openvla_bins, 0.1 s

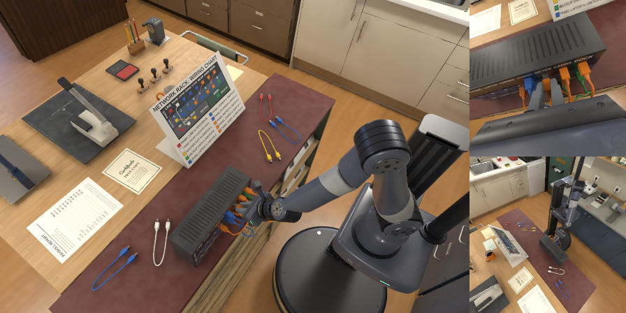R 23 177 1105, -57 11 82, 57 -67 48, 15. Base. Camera 2005, 0 -58 -82

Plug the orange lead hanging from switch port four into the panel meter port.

128 128 128 128 128 128 0 128 128 128
